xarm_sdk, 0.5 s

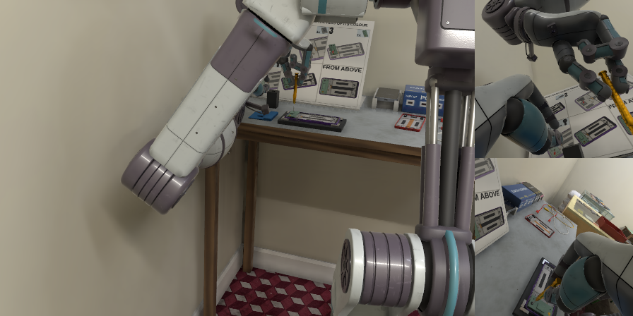R 632 252 938, -4 -8 -100, -16 -98 8, 0, tips 24 46 153, 26 69 155, 9 56 79. L 706 348 906, 88 -31 -36, -41 -10 -91, 0, tips 22 -45 154, 25 -71 155, 9 -54 93. Base. Camera -817 214 1254, 92 13 -37, 15 -99 3
right.set_servo_cartesian([631.5, 252.3, 937.6, 175.2, 1.5, -9.6])
right.set_gripper_position(0)
right.move_thumb(23.6, 46.2, 153.2)
right.move_index(26.2, 69.4, 155.1)
right.move_middle(9.1, 55.5, 78.7)
left.set_servo_cartesian([705.8, 348.4, 906.5, -111.5, -12.6, -104.7])
left.set_gripper_position(0)
left.move_thumb(22.0, -45.3, 153.7)
left.move_index(24.6, -70.8, 155.0)
left.move_middle(8.6, -54.5, 92.6)
base.move(0.0, 0.0, 0.0)

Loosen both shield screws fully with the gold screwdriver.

right.set_servo_cartesian([631.5, 252.2, 935.5, 175.4, 1.7, -4.1])
right.move_thumb(26.4, 64.3, 147.1)
right.move_index(27.3, 50.5, 148.1)
right.move_middle(9.1, 55.6, 79.3)
left.set_servo_cartesian([706.0, 348.3, 905.7, -111.6, -12.6, -104.7])
left.set_gripper_position(4)
left.move_thumb(21.8, -45.4, 153.7)
left.move_index(24.4, -70.8, 155.6)
left.move_middle(8.6, -55.1, 92.7)
base.move(0.0, 0.1, 0.0)
